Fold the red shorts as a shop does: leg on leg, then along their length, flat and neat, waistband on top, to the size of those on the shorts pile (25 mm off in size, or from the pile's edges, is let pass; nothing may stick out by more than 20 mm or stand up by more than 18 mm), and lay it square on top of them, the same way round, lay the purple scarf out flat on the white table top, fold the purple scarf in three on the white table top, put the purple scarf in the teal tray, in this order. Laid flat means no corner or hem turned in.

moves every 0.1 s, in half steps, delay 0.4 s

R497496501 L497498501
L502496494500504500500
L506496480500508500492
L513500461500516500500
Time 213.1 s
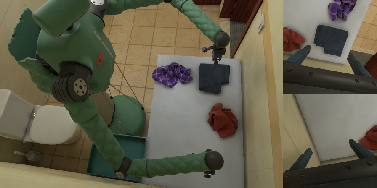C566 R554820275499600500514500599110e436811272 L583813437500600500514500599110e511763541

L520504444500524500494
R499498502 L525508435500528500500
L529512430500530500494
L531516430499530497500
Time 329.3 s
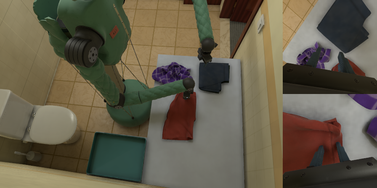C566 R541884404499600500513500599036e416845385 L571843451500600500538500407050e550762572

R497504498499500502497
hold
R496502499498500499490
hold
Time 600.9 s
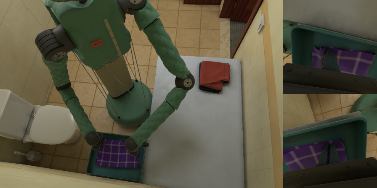C566 R384883315500600499514501599006e314838420 L448883305500600500486500401000e531790392

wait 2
R501490503 L501490503
R499476504500500500505 L502478504500500500504
R499458504497500501500 L501460506497500501500
R503446507493500500514 L502446508492500502516
R505442510487500501500 L500438512484500502500
R506442513481500504512e495498511 L497440515479500503512
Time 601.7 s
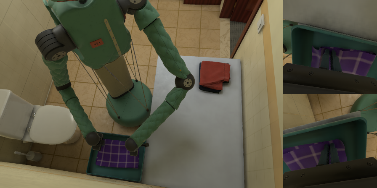C566 R385883315500600500514501599005e314838420 L448883305500600500486500401007e531790392

R507440514476500504500 L497440519478500505500
R511442517477500502510 L497444522479500503510
R511448519479500503500 L495448526479500503500
R512456522479502503505 L494456527479500503505
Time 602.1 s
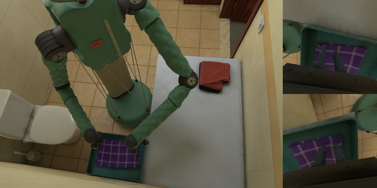C566 R385873316499600495514505599023e312837421 L448873306499600494486494401023e537786394

R510464518484500502500 L496466524484500502500
R507476514490500501500 L497476519490500501500
R505486508494500501500 L498488511494500501500
hold
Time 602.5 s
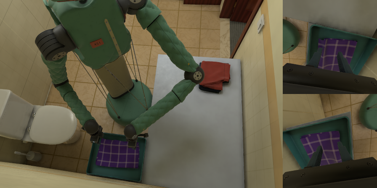C566 R387861319497598478514522597045e309836426 L447861311497597478486477404045e545785401

L501498503
hold
hold
hold
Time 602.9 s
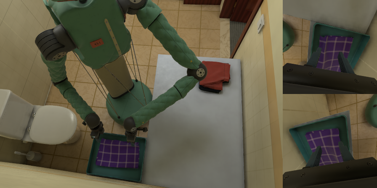C566 R388856322496595470514531594050e308835429 L447856314496595469487469406050e549785405

hold
R502498504
hold
hold
hold
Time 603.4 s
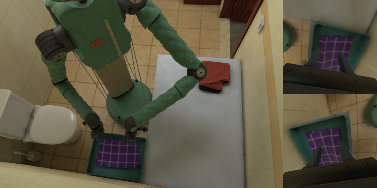C566 R388856322495595470514531594050e308835428 L447856314496595469487469406050e549785405

R497490505497500501503 L505488508497500501504
R492482512493500500511 L510478514497500501511e517488506
R486472517489500502500 L516464523494500501500
R479466522486500503508 L521454530492500502519
R477460524484500502500 L526448534490500501500
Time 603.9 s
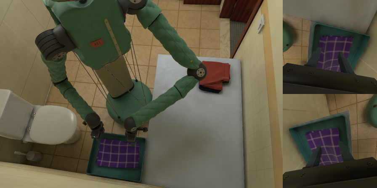C566 R389856322495595470514531594050e308835429 L447856314496595469487469406050e549785405

R479458525484500502508e478484526 L526446534490500501527
R479458522486500503500 L524450532492500502500
R478462519486500503503 L524456530492500502503
R484470513489500502500 L518464524492500502500
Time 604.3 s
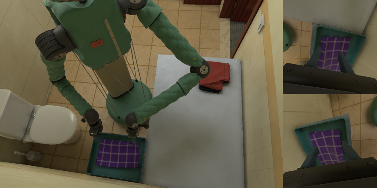C566 R386851324494593463513537592069e303833432 L450850318495594465487465407050e555782409

R491478511492500502500 L511476517
R494488506 L505488510
R498494503 L502494504
hold
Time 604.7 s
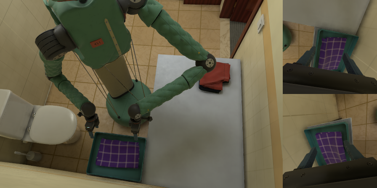C566 R381843329493588453512547587080e297828439 L455839325494591459487458410080e563778416

hold
hold
hold
hold
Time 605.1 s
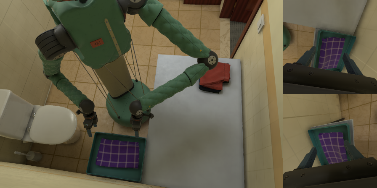C566 R380840330492586450512550586080e295827441 L457837327493590457487457411080e565777418

hold
hold
hold
hold
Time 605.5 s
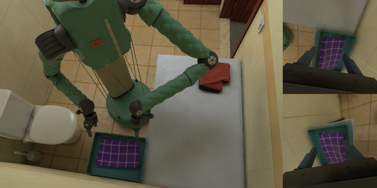C566 R380840330492586450512550586080e295827441 L457836327493590457487457411080e565777418

hold
hold
hold
hold
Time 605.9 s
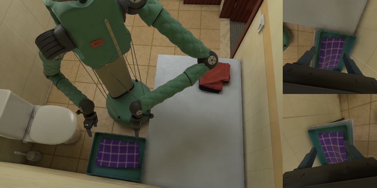C566 R380840330492586450512550586080e295827441 L456836327493590457487457411080e565777418

done
